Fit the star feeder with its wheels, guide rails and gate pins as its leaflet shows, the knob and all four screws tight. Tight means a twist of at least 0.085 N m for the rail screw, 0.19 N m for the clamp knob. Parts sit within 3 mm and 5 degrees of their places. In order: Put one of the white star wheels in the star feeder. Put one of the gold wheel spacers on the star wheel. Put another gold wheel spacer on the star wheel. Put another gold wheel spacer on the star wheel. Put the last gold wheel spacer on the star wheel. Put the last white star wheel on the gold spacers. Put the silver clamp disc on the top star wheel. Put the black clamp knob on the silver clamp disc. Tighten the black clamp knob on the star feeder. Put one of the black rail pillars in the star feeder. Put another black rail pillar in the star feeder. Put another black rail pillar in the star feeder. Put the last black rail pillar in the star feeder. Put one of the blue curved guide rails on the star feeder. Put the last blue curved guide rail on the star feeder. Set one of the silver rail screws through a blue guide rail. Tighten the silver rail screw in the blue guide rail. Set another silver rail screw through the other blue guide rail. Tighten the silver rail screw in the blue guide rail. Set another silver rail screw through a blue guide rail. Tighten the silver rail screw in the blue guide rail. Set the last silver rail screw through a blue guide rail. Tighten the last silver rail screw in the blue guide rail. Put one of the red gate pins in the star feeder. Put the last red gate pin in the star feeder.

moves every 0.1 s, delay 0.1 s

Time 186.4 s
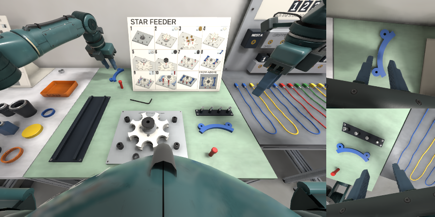C549 R573557316500600500582500557049e626527270 L432580392504596528599500485032e407530305 E500549

L501508502
L501516504501500500500e503505503
L501521506e505506503
L501521506
L501518506
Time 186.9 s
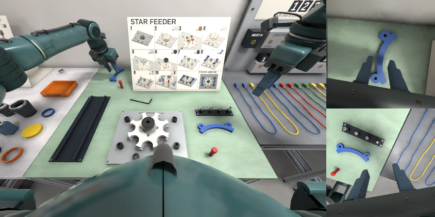C549 R573557316500600500582500557049e626527270 L433587394504596529599500485032e408532306 E500549

L501514505
hold
L500502501
hold
L500500500500500500475
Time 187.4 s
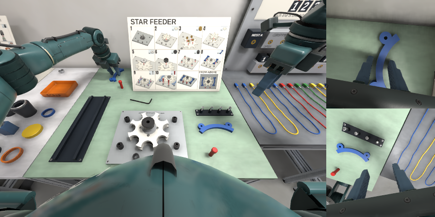C549 R573557316500600500582500557049e626527270 L433592396504595529599500485032e411536307 E500549

hold
hold
hold
hold
hold
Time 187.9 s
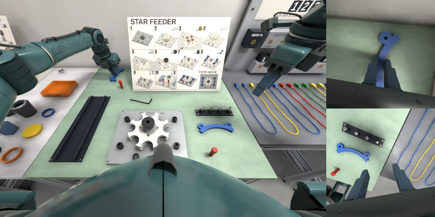C549 R573557316500600500582500557049e626527270 L433592396504595529599500485013e411536307 E500549

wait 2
L500490498
L501480494
L506473484
L512472473
L518471465
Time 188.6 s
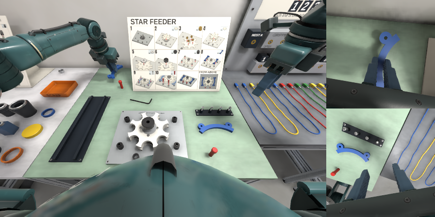C549 R573557316500600500582500557049e626527270 L435583391504595530599501485013e407532305 E500549

L522471460e478481483
L521478462499500499500e484485487
L518487470e490491491
L512501485e496497496
L506511497
